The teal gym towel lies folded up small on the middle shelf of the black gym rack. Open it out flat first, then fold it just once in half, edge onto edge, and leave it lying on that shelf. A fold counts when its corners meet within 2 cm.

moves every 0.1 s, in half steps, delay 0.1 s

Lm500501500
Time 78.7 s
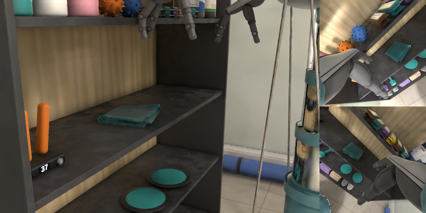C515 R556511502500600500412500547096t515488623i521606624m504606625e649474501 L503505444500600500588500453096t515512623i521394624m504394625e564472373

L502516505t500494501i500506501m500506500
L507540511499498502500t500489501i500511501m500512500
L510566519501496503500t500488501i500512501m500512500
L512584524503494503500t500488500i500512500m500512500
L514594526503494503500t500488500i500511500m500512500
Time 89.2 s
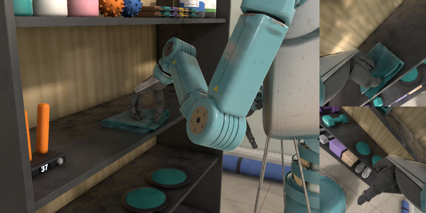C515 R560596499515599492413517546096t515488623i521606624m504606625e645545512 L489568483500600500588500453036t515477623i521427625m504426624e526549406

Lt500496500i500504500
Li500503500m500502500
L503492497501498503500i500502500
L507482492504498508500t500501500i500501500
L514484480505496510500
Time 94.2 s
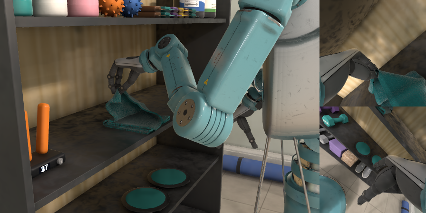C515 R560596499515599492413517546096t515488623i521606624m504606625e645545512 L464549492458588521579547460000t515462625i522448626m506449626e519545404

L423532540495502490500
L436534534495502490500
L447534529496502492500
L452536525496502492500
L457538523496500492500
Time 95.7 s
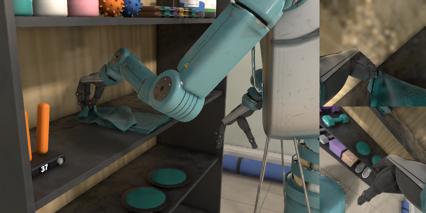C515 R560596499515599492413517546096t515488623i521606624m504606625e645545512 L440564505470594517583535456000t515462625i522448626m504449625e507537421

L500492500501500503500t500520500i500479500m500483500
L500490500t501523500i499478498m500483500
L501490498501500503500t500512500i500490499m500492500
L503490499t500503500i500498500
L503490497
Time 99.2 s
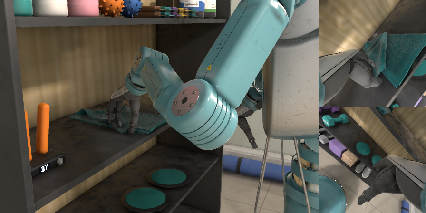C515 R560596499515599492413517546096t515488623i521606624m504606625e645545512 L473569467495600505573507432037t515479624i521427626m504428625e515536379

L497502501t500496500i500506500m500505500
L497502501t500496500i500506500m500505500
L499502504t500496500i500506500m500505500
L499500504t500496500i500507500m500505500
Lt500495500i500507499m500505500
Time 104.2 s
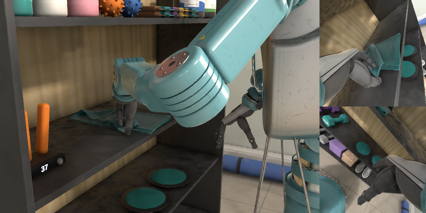C515 R560596499515599492413517546096t515488623i521606624m504606625e645545512 L474569466494598518529519406033t515478624i521429625m504431625e508521367

L499500504t500496500i500504500m500504500
L499500504502500501500t500496500i500504500m500505500
L498500506502500501500t500496500i500504500m500504500
L498500506504500501500t500496500i500504500m500504500
L498500506t500496500i500504500m500505500
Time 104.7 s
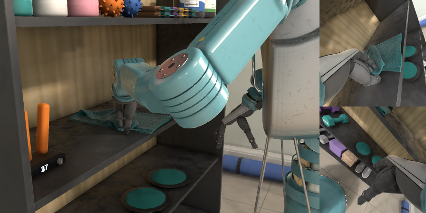C515 R560596499515599492413517546096t515488623i521606624m504606625e645545512 L474569467494598520528521406022t515473624i521435625m504437625e508522368

L499500504502500501500t500496500i500504500
L499498504502500501500t500496500i500504500m500505500
L499500504t500496500i500504500m500505500
L498500506502500501500t500496500i500504500m500505500
L498500506502500501500t500496500i500505500m500505500
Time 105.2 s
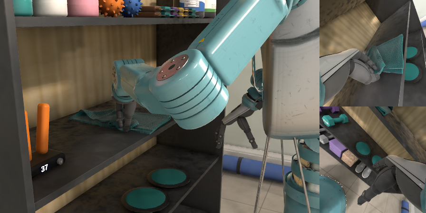C515 R560596499515599492413517546096t515488623i521606624m504606625e645545512 L473569468493597522528523407009t515467624i521440625m504445625e508523368

L499500504502500501500t500495500i500505500m500505500
Lt500495500i500505500m500505500
Lt500495500i500505500m500505500
Lt499494500i500506500
Lt499493499i500507498
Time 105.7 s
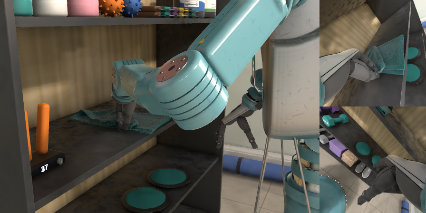C515 R560596499515599492413517546096t515488623i521606624m504606625e645545512 L473568469493597523528524407000t516462625i521446626m504451626e508523369

L502498501i500505499
L500478504502500501500t501480493i499513495m500508496
L498456510506500502500t503465484i497522490m501512493
L497446514508500503500t505455475i496528484m502515491
L500452513508500503500i496528484m502511493
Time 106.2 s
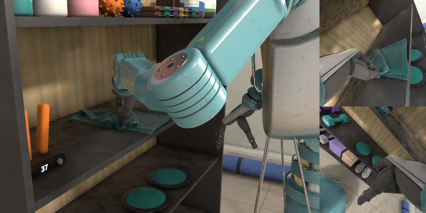C515 R560596499515599492413517546096t515488623i521606624m504606625e645545512 L473562471492596525528527408000t514459625i522450625m504458623e508522368

L499472508
L499490502m501508494
hold
hold
L500498504503500499500
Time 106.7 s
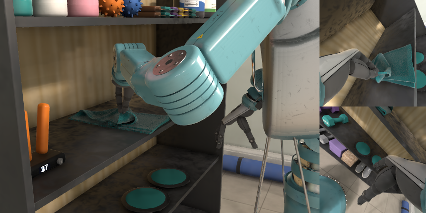C515 R560596499515599492413517546096t515488623i521606624m504606625e645545512 L473557472491596528528529409000t514457624i522450625m505458623e507521368

L497482520508498501500
L494464538515496506500
L493456559521494508500
L492458574523492508500
L488470589519490507500
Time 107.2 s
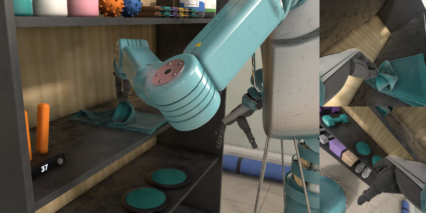C515 R560596499515599492413517546096t515488623i521606624m504606625e645545512 L471550482487591539530541414000t514457624i522450625m505458623e506525373

L485480599515490506500
L485490603513490505500
L488496602511490506500
L488506600507490505500
L487518600504490501500
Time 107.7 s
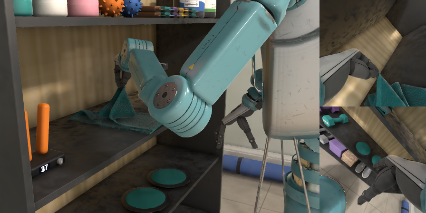C515 R560596499515599492413517546096t515488623i521606624m504606625e645545512 L468546508479585548535552422000t514456624i522450625m505457623e507537397

L485528597502490501500
L486534595500492500500
L488534589500492500500
L489536581499492502500
L491536569499494502500
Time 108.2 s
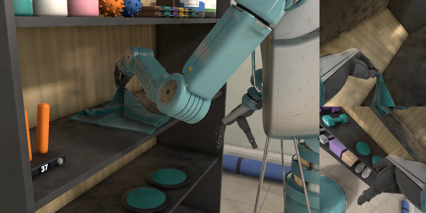C515 R560596499515599492413517546096t515488623i521606624m504606625e645545512 L464553533475585547541553425000t514456624i522450625m505457623e511539424

L491534559500494500500
L491536554500494500500e507482556
L492534555500494500500e498474552
L493532548e496470550
L494524540500496500500e499472542
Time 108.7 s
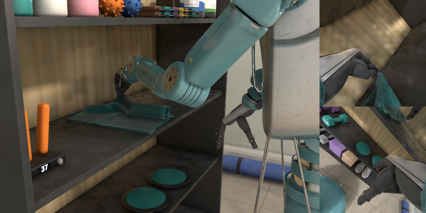C515 R560596499515599492413517546096t515488623i521606624m504606625e645545512 L462562548473585545544553427000t514456624i522450625m505457623e513535441

L498514523e501482526
hold
hold
hold
hold
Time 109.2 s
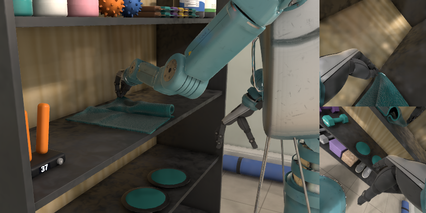C515 R560596499515599492413517546096t515488623i521606624m504606625e645545512 L462565552472585545545553428000t514456624i522450625m505457623e513531447

L498498499501500503500t507463478i496526486m501508495
L500494500t504480490i498512494m500496500
L500490500502500501500t502507499i500490500m499479503e492498493
L500490500t501524501i501477501m498470503e488498491
L501490498502500501500t502530501i499476499m499474503e490498492
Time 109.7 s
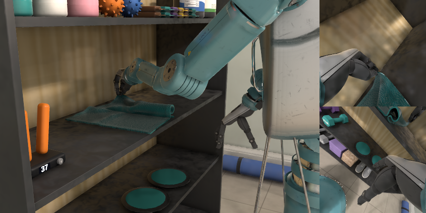C515 R560596499515599492413517546096t515488623i521606624m504606625e645545512 L461563552471584546545554428000t515456623i521446625m504446624e513531446

L503492499502500501500t500519501i499484500m501486501e494498493
L501490498502500501500i499495499m501495500e492498493
L501488496e491500490
L506480489498498499500e482500479
L515472478497498497500e476500466
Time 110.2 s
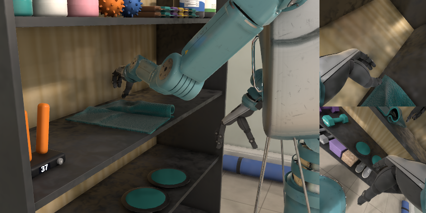C515 R560596499515599492413517546096t515488623i521606624m504606625e645545512 L462561552471584546545555429041t515481624i521426625m504425625e510531444

L526478452492492493500e488516451
L539490429489484490500e506532443
L548498416488480487500
L550500410486480486500
L552500406484478486500
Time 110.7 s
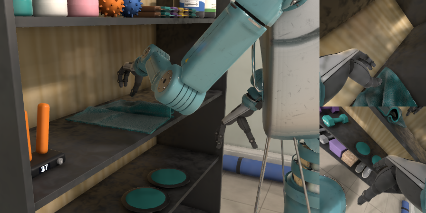C515 R560596499515599492413517546096t515488623i521606624m504606625e645545512 L471557535473589536557545431041t515481625i521426625m504425625e509536432

L552500406484478486500
L554500407484478486500
L554500407484478486500e523522460
L552500406484478486500e523518462
L548502411484478486500e524516469
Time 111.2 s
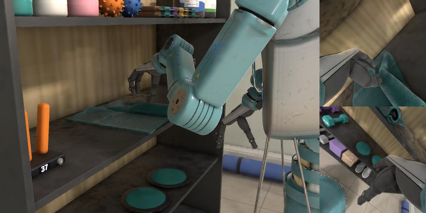C515 R560596499515599492413517546096t515488623i521606624m504606625e645545512 L485557510480596520574528439041t515481625i521426625m504425625e516544419

L538500431487482489500e523512479
L526500454492488493500e525512490
L513502475495494496500e520510497
L507502486497496497500e513506500
hold
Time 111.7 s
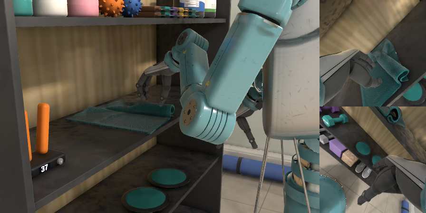C515 R560596499515599492413517546096t515488623i521606624m504606625e645545512 L493557496485598510582518446041t515481625i521426625m504425625e522547413

L501500498498500499500
hold
hold
L498502529500506500500
L496504558499514497500
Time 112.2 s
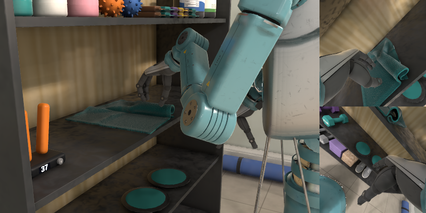C515 R560596499515599492413517546096t515488623i521606624m504606625e645545512 L493557496485598509582517446041t515481625i521426625m504425625e523548413

L494506581497520497500
L492506591499522497500
L491508595499524497500
L491512586498522495500
L492524563491514490500
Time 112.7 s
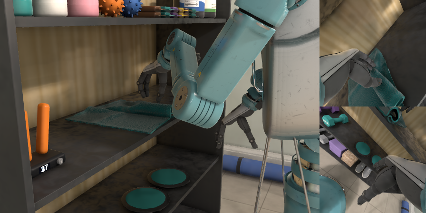C515 R560596499515599492413517546096t515488623i521606624m504606625e645545512 L491559518490599509571514431041t515481625i521426625m504425625e519543428

L492538538486508486500
L496540518488504487500
L500534506
L501526503497498497500e496496500
L504520508499496497500e490492505
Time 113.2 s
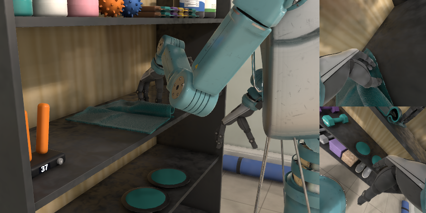C515 R560596499515599492413517546096t515488623i521606624m504606625e645545512 L491568525499600501568501427041t515481625i521426625m504425625e518539437

L506510519499490497500e489486517
L513504528500482500500e493482530
L515500533500478500500e497478537
L515500533500478500500e500476540
L517500536500478500500t500499500e501474543
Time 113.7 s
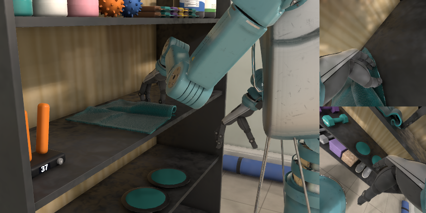C515 R560596499515599492413517546096t515488623i521606624m504606625e645545512 L493569531500600500577500437041t515481624i521426625m504426625e516535443

L517500536500476500500e502472546
L515500535500476500500e506470547
L515498533500478500500e507468545
L513488528503482503500e502468535
L510478519504488506500e494472521
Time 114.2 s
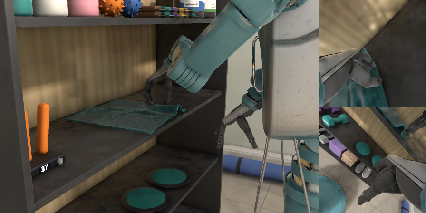C515 R560596499515599492413517546096t515488623i521606624m504606625e645545512 L498569540500600500589500454040t515480624i521426625m504426625e517528454

L511470498504496508500e481484499
L515466476505500510500e466494477
L523468449506504513500e448496455
L531472433506506513500e438490447
L530480436504506508500e448486455
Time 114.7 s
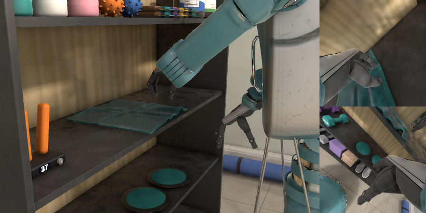C515 R560596499515599492413517546096t515488623i521606624m504606625e645545512 L502561535490599505589511456040t515480624i521426625m504425625e510524453

L522488453502504505500e469492469
L512492473
L506496485499502502500
L502498494
hold
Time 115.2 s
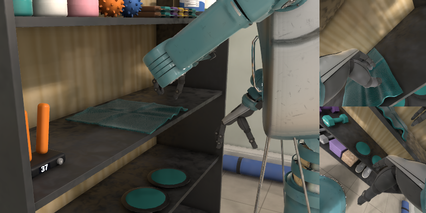C515 R560596499515599492413517546096t515488623i521606624m504606625e645545512 L506558526486599507587516454040t515480624i521426625m504425625e502522445

hold
L518512496496500492500
L534526494493500485500
L534532495491500484500
L522532499493500489500
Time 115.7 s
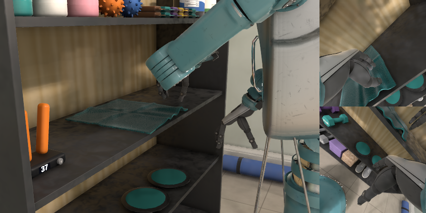C515 R560596499515599492413517546096t515488623i521606624m504606625e645545512 L510562525493600504588508453040t515480624i521426625m504425625e504524445

L511532504495500492500e502498507
L506530507496500492500e495486509
L503522514498500495500e500488513
L508512520e510494519
L509500522500500500500
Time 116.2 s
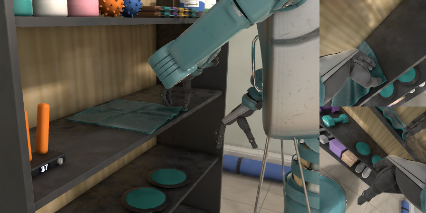C515 R560596499515599492413517546096t515488623i521606624m504606625e645545512 L513569527500600500588500453040t515480624i521426625m504425625e505524447

L509486521503500503500
L504470508505500508500
L497458490506500513500
L480456461507500515500
L467462434507500515500
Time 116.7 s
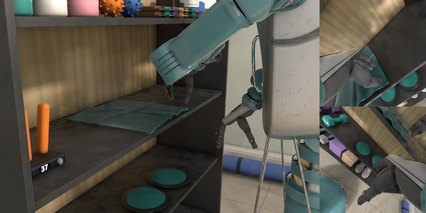C515 R560596499515599492413517546096t515488623i521606624m504606625e645545512 L514562528493600504588508453040t515480624i521426625m504425625e506522450

L454472417506500513500e445494424
L451482409505500508500e447490414
L449492407e453490404
L447498406499502502500
L447502408
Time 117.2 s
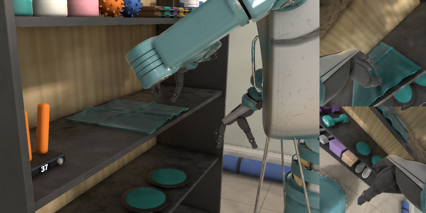C515 R560596499515599492413517546096t515488623i521606624m504606625e645545512 L501557506485598509587518453040t515480624i521426625m504425625e493520430

L447502408498502499500
L447502406
L449502407500502500500
L449502407
L450500411
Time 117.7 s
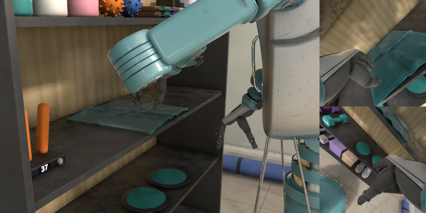C515 R560596499515599492413517546096t515488623i521606624m504606625e645545512 L487557482485598509586518451040t515480624i521426625m504425625e488516400

L462502430
L474500454500502500500
L486500475
L492500486
hold
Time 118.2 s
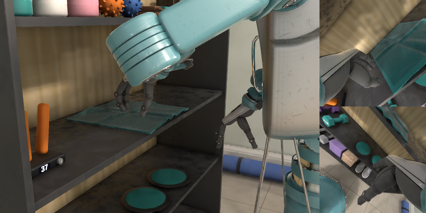C515 R560596499515599492413517546096t515488623i521606624m504606625e645545512 L480557468485598509585518450040t515480624i521426625m504425625e491509380

L498500499
hold
hold
L516510502496496494500e494504515
L535522502493492489500e494512528
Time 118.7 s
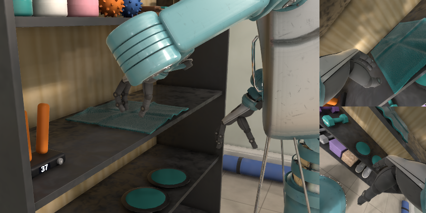C515 R560596499515599492413517546096t515488623i521606624m504606625e645545512 L480557467485599509585517451040t515480624i521426625m504425625e491509379

L547530505491492484500
L545530504491492484500
L533530504492494486500
L516530502495496490500
L506528500
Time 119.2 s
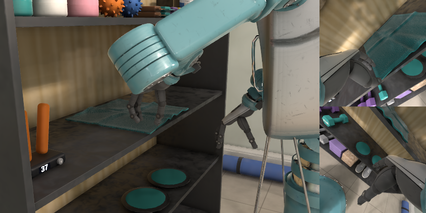C515 R560596499515599492413517546096t515488623i521606624m504606625e645545512 L490565468497600501590503456040t515480624i521426625m504425625e491514386

L502524501500500496500
L500516500499500497500
hold
hold
L500500500
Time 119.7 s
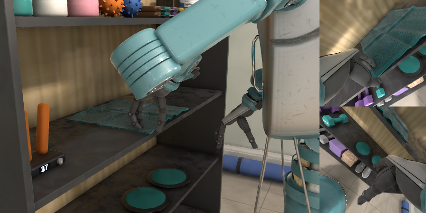C515 R560596499515599492413517546096t515488623i521606624m504606625e645545512 L491569468500600500590500456040t515480624i521426625m504425625e492516387

Lt500497500i500502500m500503500
L497502501t500495500i500504500m500505500
L497504501t500495500m500505500
L497504501t500495500i500504500m500505500
Lt500496500i500504500m500505500
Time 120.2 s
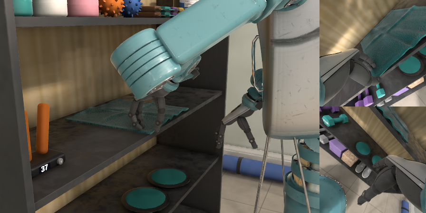C515 R560596499515599492413517546096t515488623i521606624m504606625e645545512 L490570468500600500590500456031t515476624i521430625m504430625e492516387

L497502501t500496500i500504500m500505500
Lt500496500i500504500m500505500
L497502501t500495500i500504500m500505500
Li500504500m500505500
L499502502t500495500i500504500m500505500
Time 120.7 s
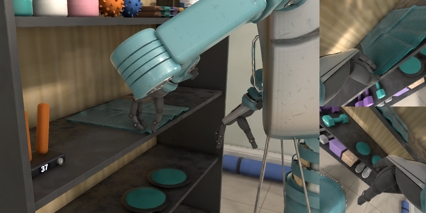C515 R560596499515599492413517546096t515488623i521606624m504606625e645545512 L489570469500600500590500456018t516469625i521436625m504437625e491516387

L499502502t499495500i500504500m500505500
Lt499495500i500504500m500505500
L498502499t500495500i500504500m500505500
L497502501t500495500i500504500m500505500
Lt500494499i500504500m500505500
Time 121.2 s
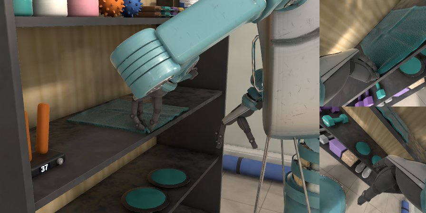C515 R560596499515599492413517546096t515488623i521606624m504606625e645545512 L489570469500600500590500456005t515463625i521442625m504444625e491516387

Lt500493499i500504500m500505500
Lt500492499i500505500m500506499
Lt500497499i500505500m500501499
L502500501i500506499
L505482504501500503500i500507498
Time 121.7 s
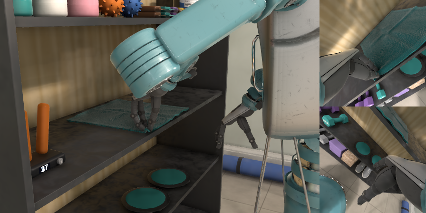C515 R560596499515599492413517546096t515488623i521606624m504606625e645545512 L489569469500600500590500456001t515463626i521446626m504447626e491515387

L508458512504500508500t501489497i500507498m500504499
L511442521505500510500t503473489i499515493m501508496e486492527
L517436530507500511500t505460480i497524487m501513493e483494541
L525438543506498513500t505457476i496527485m501514492e485504565
L532442557504498512500e491512588
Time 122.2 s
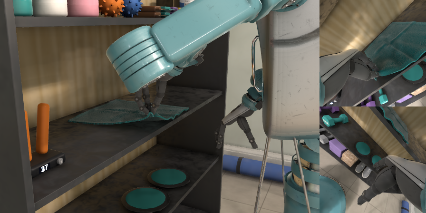C515 R560596499515599492413517546096t515488623i521606624m504606625e645545512 L492557474492600504590509457000t516460625i523448626m503450624e489514392

L539454572503498510500m502512493e496514607
L543468580504498508500e506514615
L545486585502498505500e516516613
L543500584501496503500t505459476e525516605
L542516582499498497500e532516593
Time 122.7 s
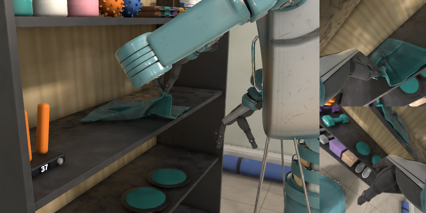C515 R560596499515599492413517546096t515488623i521606624m504606625e645545512 L502548494485599507590516459000t516459625i522447626m506449625e489518419

L540530577498498493500e537516578
L536540569497498490500e537516563
L529544560497498490500
L521546546496500488500
L517546536496500488500
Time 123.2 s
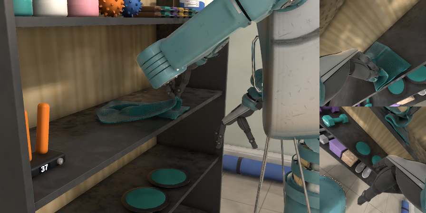C515 R560596499515599492413517546096t515488623i521606624m504606625e645545512 L511557512491600503592509461000t516459625i522447626m506449625e498522439

L513542528496500488500
L511538523495500490500
L506522513498500493500
hold
hold
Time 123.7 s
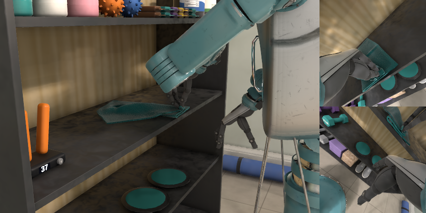C515 R560596499515599492413517546096t515488623i521606624m504606625e645545512 L515566518500600500592500461000t516459625i522447626m506449625e504525443

hold
L500496500t504465481i497523488m499509494
L500492500501500503500t501488493i498504496m498495498
L500490500t499514499i499481500m498482500
L500492500501500503500t499522500i499482499m498478501
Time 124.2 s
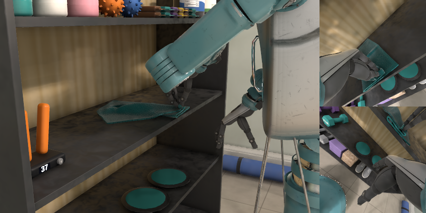C515 R560596499515599492413517546096t515488623i521606624m504606625e645545512 L515565518499600500592501461000t515459624i521445625m505446624e504525443

L500490500t500525501i500479500m499480502
L501490498501500503500t500513501i500491500m500491501
L501490498500500504500t500504500i500497500m500498500
L499488497502500505500t500499500i500501500
L495476492505500510500
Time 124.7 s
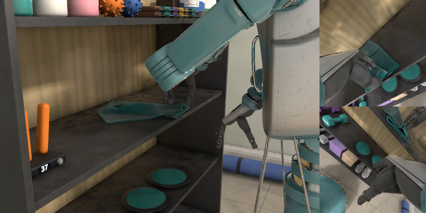C515 R560596499515599492413517546096t515488623i521606624m504606625e645545512 L515563518497600501592504461042t515482624i521425625m504425625e503525444

L484468479507500515500m500501500e479484488
L466476460506506513500e462482458
L447490442504512508500e451484424
L433498428502516505500e446484397
L429500420502518505500e450478381
